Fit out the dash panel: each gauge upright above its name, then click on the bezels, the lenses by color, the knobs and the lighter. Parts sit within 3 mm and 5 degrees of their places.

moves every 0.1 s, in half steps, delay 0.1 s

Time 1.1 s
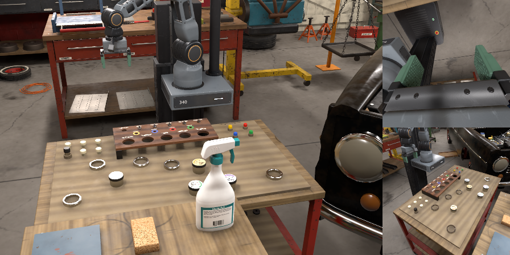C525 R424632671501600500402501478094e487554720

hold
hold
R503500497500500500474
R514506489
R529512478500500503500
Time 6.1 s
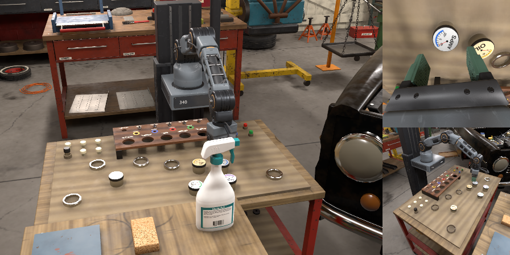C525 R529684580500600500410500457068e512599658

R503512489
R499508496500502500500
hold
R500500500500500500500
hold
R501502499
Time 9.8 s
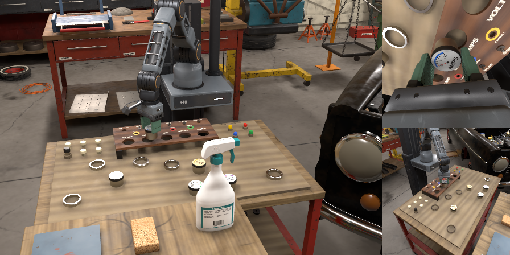C525 R462677615500600500432500573051e482573678

R484508509
R493506504
R497502500
hold
hold
hold
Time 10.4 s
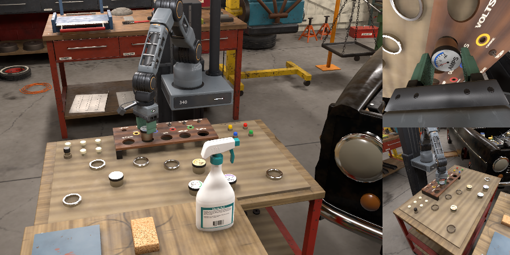C525 R458679616500600500433500574051e480573678

R503502503
R504506504501502499500
R503508503
R501510501
R500512500
R500510500
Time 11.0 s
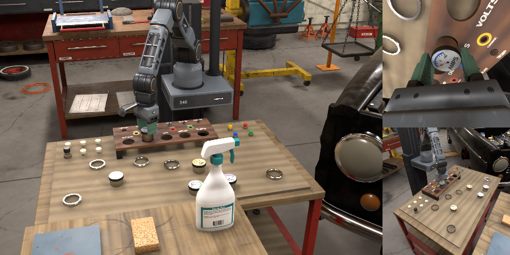C525 R459681617500600501433500575051e480574677

R500510500
R500510500
R500510500
R500508500
R500508500
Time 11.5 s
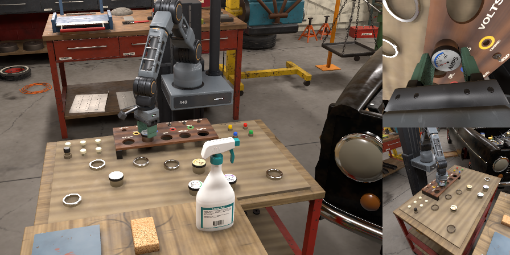C525 R459684617500600501433500575051e479575676

R500510500
R500510500
R500510500
R500508500
R500508500
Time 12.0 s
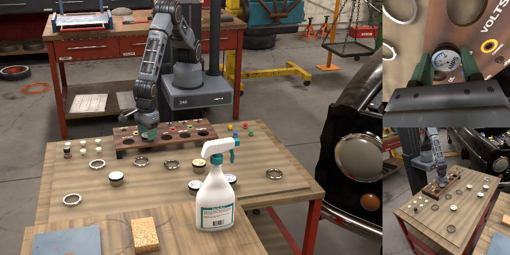C525 R459687617500600501433500575051e479577674

R500510500
R500510500
R500510500
hold
hold
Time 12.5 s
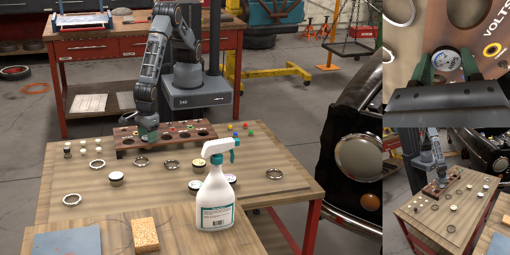C525 R459690617500600501433500575051e478578673

R500500500500500500514
R500500500500500500508
hold
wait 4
R500498500
R500484500
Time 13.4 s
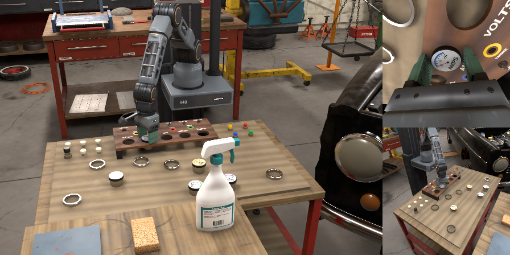C525 R459690617500600501433500575059e478578673

R506470497500502500509
R529470478500510500500
R555480456499522501500
R580490436500538500500
R594496425499550499500
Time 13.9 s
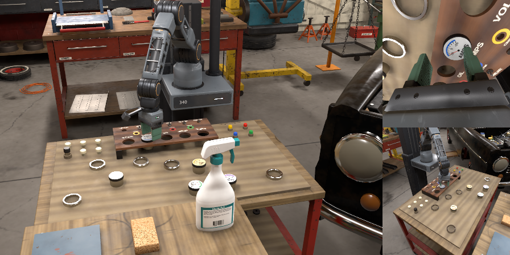C525 R465684612500600500440500580062e482577674

R599500421499558499500
R599500421499562499500
R600500422499560499500
R599502424500558500500
R588506431500548500500
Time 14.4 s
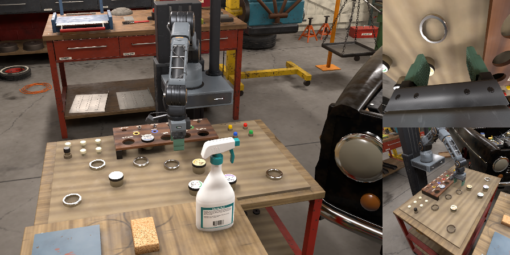C525 R492683592500600500489500599068e495587663

R573508440499536499500
R549510459499520499500
R529512475
R512508489
R503502497
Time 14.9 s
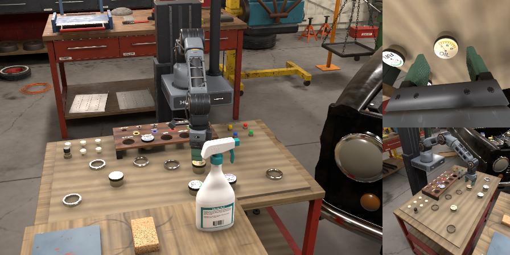C525 R509686578500600501517499599068e503601656

hold
hold
R499512501500502500500
R496522504
R497530503
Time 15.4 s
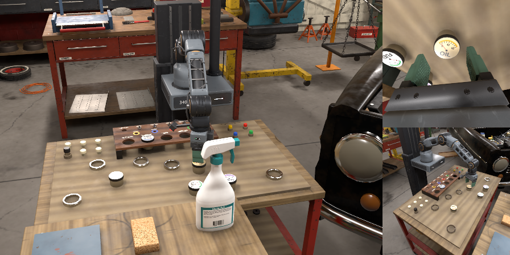C525 R510688578500600501517499598068e503602655

R499532501497500500470
R500528500
R500518500500500500500
R500510500
hold
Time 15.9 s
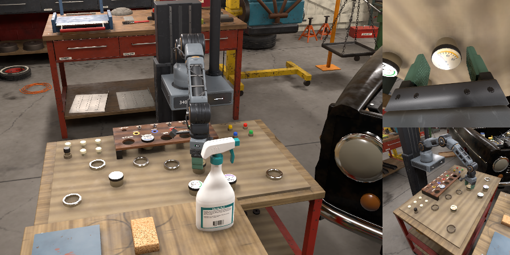C525 R509694579500600500518500598065e503605654

hold
hold
hold
hold
R500486500
R499470501500496500500
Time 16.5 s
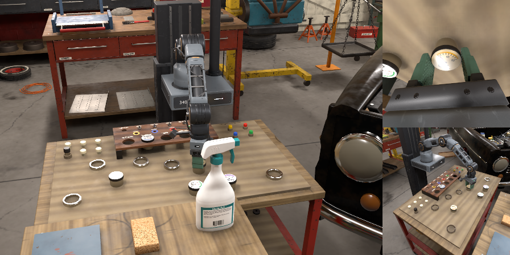C525 R509695579500600500518500598051e503605654

R493452510500476500500
R484442521500452500500
R473446536500430500500
R466458548501414501500
R461472555501408501500
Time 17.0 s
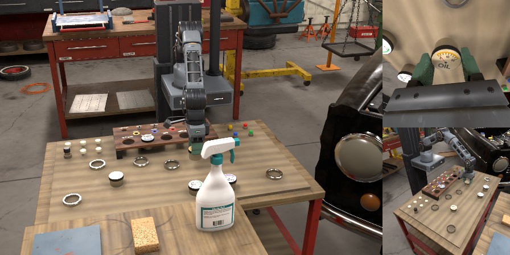C525 R505682584500600499476501597051e501594659

R461482555501408501500
R462490553501408501500
R462494553501408501500
R462498553501408501500
R462498553501408501500
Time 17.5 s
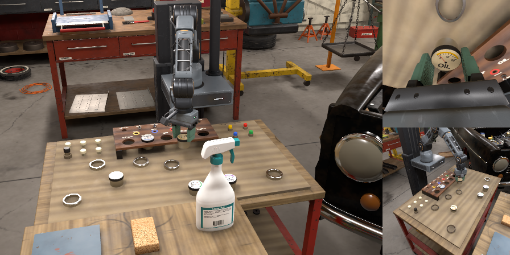C525 R494678599500600500410500544051e496580668

R462500553501408501500
R461500555501410501500
R463502554501418501500
R463502551501426501500
R466504546501440501500
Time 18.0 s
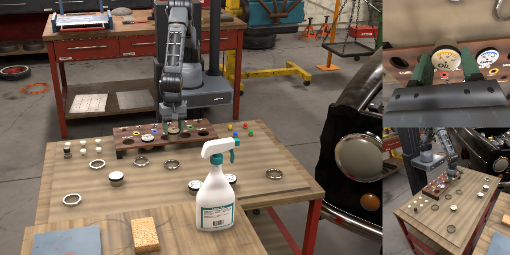C525 R483678613500600500407500464051e492572676

R472504537500456500500
R481506526500476500500
R487506518500490500500
R494504511
hold
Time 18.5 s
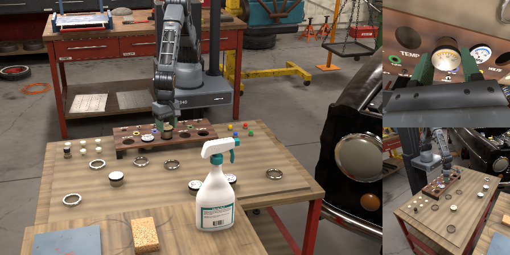C525 R477680621500600500421500439051e488569681

hold
hold
R500502500
R500506500501502501500
R500508500
R500510500
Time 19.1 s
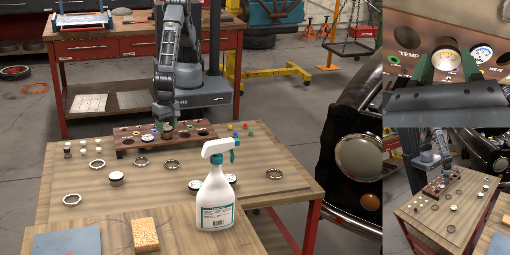C525 R477681621500600500420500440051e488569680

R500510500
R500508500
R500508500
R500510500
R500510500
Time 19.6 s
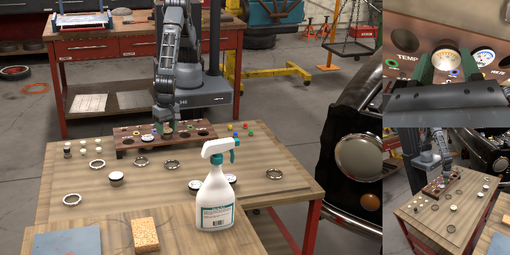C525 R477684622500600500420500440051e488571679

R500508500
R500508500
R500510500
R500510500
R500508500
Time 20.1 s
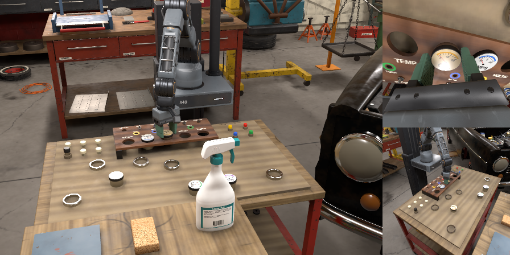C525 R477687622500600500420500440051e488572677

R500508500
R500510500
R500510500
R500510500
R500506500
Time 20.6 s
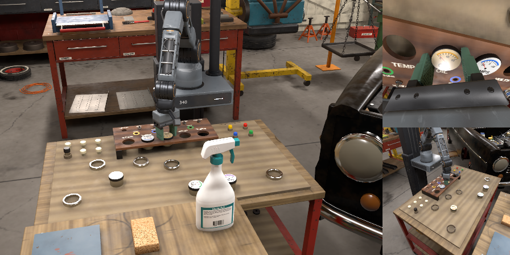C525 R477689622500600500420500440051e488573676

R500506500
hold
hold
R500504500500500500515
R500502500500500500508
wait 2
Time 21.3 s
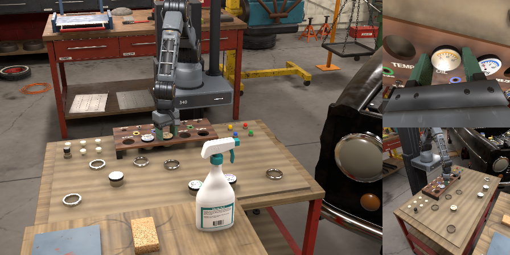C525 R477689621500600500420500440060e487574675

hold
hold
hold
R500496500
R500484500
R502470496501498501509
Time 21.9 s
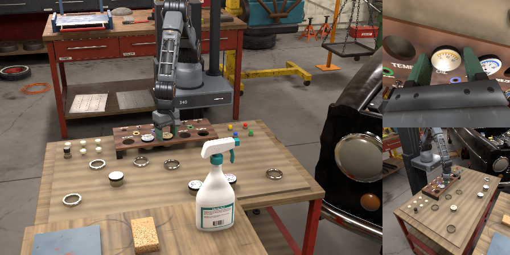C525 R477689622500600500420500440059e487574675

R508470471504482504500
R516480438508462509500
R518488411514438515500
R520490396515418522500
R523492390512408527500
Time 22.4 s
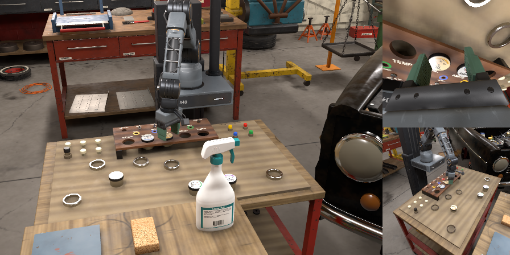C525 R480683610493600505440500420066e491577671

R528494389508406529500
R532494391502406528500
R535496391498406530500
R539496389492406529500
R542496390485406528500
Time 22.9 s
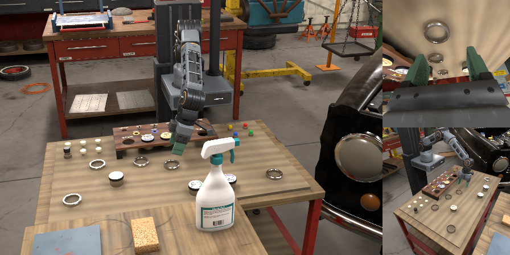C525 R488682580466594492524501403068e501594659

R546496385481406523500
R547500384480410519500
R544508392478424515500
R537512411481442509500
R522514441490466504500
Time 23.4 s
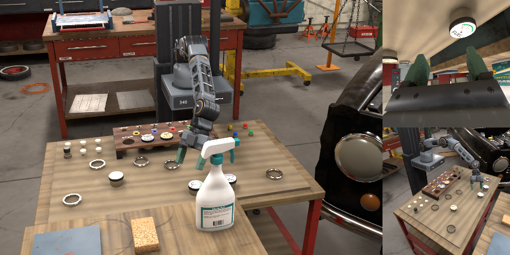C525 R501682550472582450588501452068e506608653

R509516469494488500500
R502512487
hold
hold
R500500500
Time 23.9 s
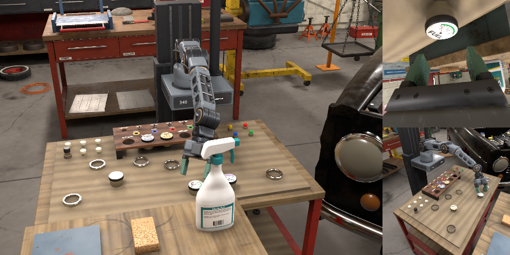C525 R504685542479579442594500465068e506619651

R500502500500498500500
R501510501
R501520504
R501528504
R501530501500500500470
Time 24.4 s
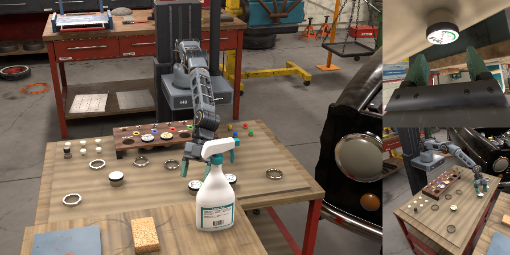C525 R504688542479579442594500466068e506620651

R500526500
R500520500
hold
R500502500
hold
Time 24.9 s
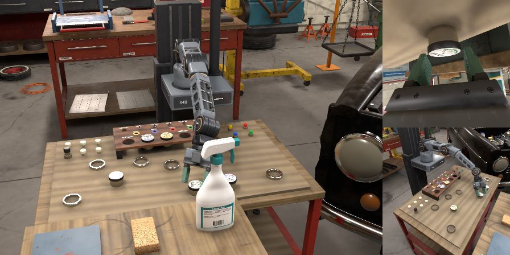C525 R504693542479579442594500466055e506623650

hold
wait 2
R500488500
R500472503500502500500
R501450516500510500500
R502438534500520500500
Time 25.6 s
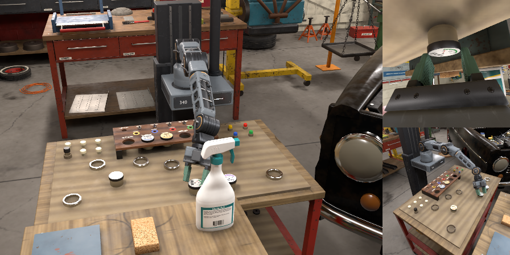C525 R504691542479579442594500466051e506621651

R504442562500532500500
R506456591500542500500
R508470611500552500500
R508482619500560500500
R509492623501566499500
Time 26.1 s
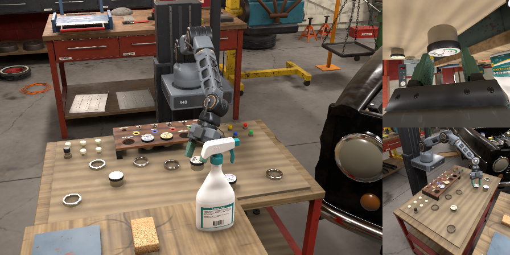C525 R505678561462579452578500438051e510596659

R509498626501568499500
R509500626501568501500
R512502626501566501500
R512502626501564499500
R513502625501560499500
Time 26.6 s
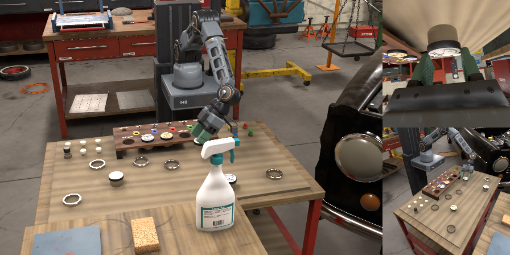C525 R508676595441579482528499404051e516584668

R512504615501552499500
R512504601503544500500
R509504582503532500500
R508506564500520500500
R506508541
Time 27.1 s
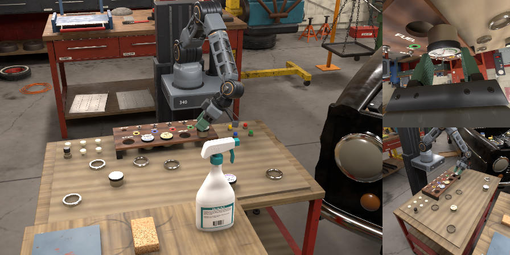C525 R510677624439579509485500401051e518577675

R503508524
R501506510
hold
hold
hold
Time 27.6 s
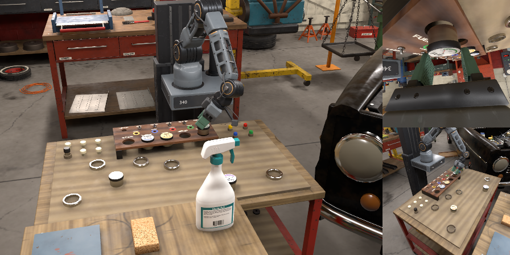C525 R511679630439579511481500402051e519575677

hold
R500502503501500499500
R500504506
R498508504
R500510503
R500510500
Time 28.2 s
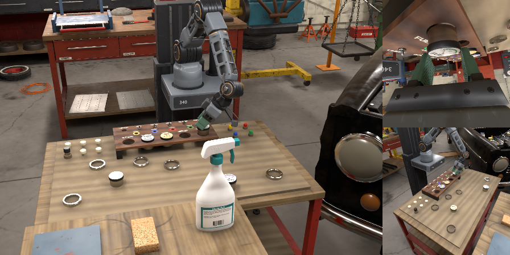C525 R511680631440579512481500402051e519575677

R500510500
R500510500
R500510500
R500510500
R500512500
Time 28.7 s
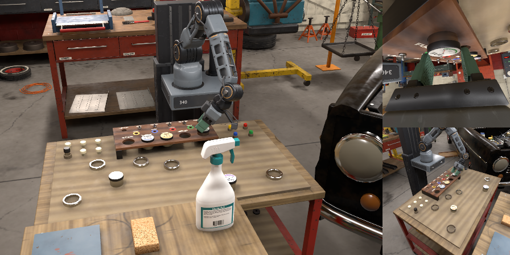C525 R511683631440579512481500402051e519577675

R500512500
R500510500
R500510500
R500508500
R500506500
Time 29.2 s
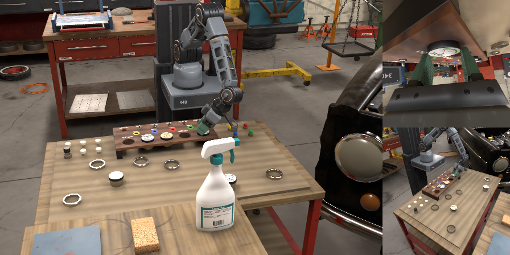C525 R511686631440579512481500402051e520579674

hold
hold
R500504500500500500514
R500502500500500500508
hold
R499500501
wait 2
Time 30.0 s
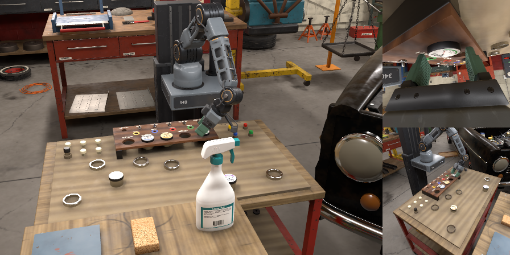C525 R511686631440579512481500402065e520579674

hold
hold
hold
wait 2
R500498500
R500484500
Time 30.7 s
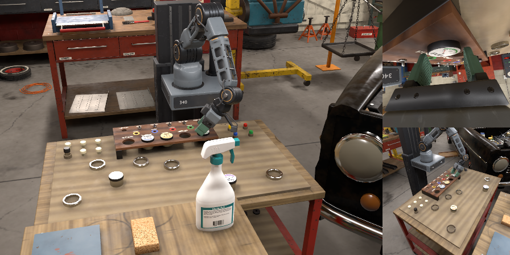C525 R510686631440579512481500402059e520579674

R502470493500498500509
R507472463500486500500
R516482427499472499500
R525490395499452499500
R526494376500436497500
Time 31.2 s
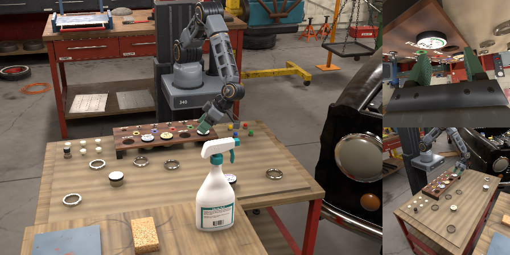C525 R512681623439579505492500400063e520578674

R530498368500424497500
R532498365500416497500
R535498365500414497500
R535498368500414497500
R535500374501418499500
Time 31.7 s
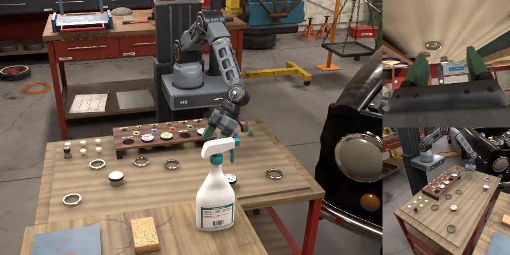C525 R521680588452581467558501418068e521587667

R533500381501424499500
R532500391500436497500
R529502402499446499500
R524504417500458500500
R519506430500472500500
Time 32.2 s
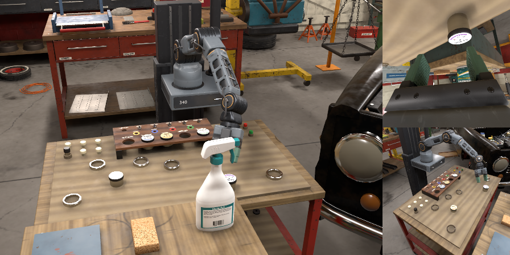C525 R530680557483583447595501470068e517602658

R513508452499486499500
R506508475499494499500
hold
R500502497
hold
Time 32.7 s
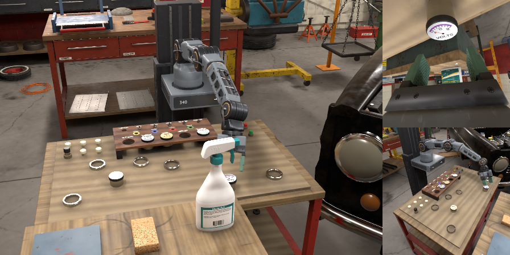C525 R533682547490583445599500483068e517617653

hold
R501510501
R500522503
R500532503
R500532500500500500470
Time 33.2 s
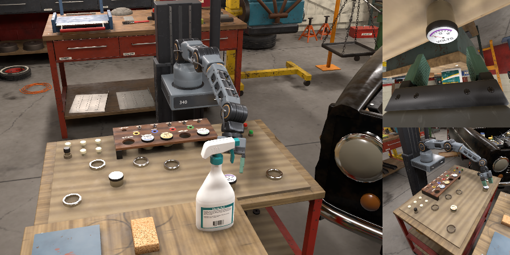C525 R533684547490583445599500483068e517619653

R500528500
R500520500
hold
R500504500
R500500500
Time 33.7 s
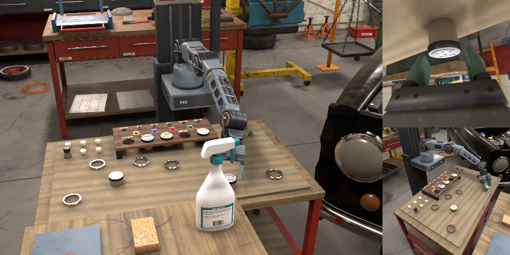C525 R533691547490583445599500483059e517623652

hold
hold
hold
R500486500
R499470501500502500500
R488446508499514499500
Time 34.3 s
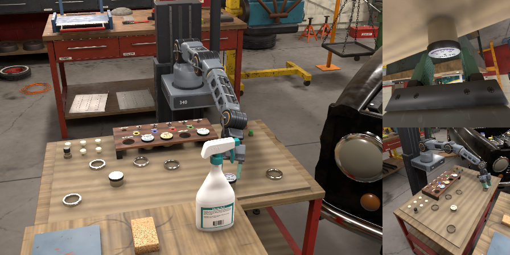C525 R533689547490583445598500483051e517622653

R471432519500530500500
R441430539500550500500
R413442560500570500500
R397460572500584500500
R391478577501592499500
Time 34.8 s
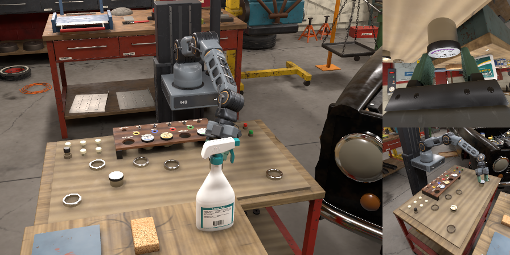C525 R519673557468583454582499442051e515604657

R390492579503596500500
R393498579501598501500
R399500579501598501500
R403500578500598500500
R406502578501598499500
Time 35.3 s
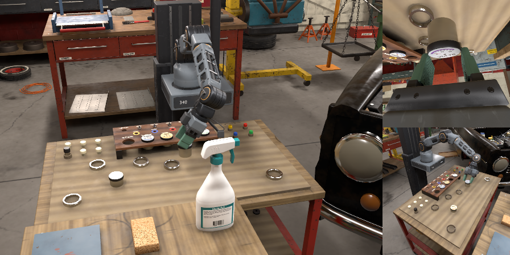C525 R490671577444583496506500400051e508597658

R406502578501598499500
R407502579501598499500
R407500579500598500500
R406500581500594500500
R406502578501590499500
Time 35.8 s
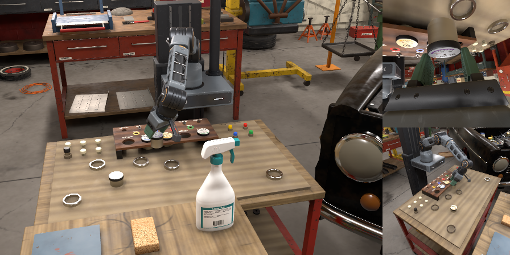C525 R465671598463583541425499434051e492599657

R411504572501580499500
R419508563501566499500
R435510550500544500500
R451514538500526500500
R470516523501512501500
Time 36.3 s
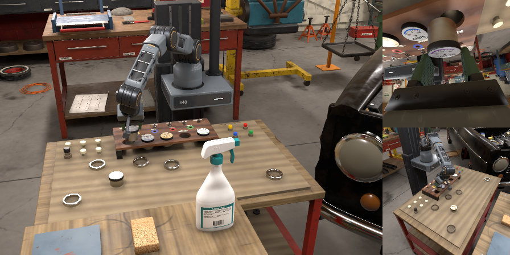C525 R443673615494583555401500488051e474598661

R481516512
R493508504500500500500
hold
R500498500
R500500500
hold
R500502497
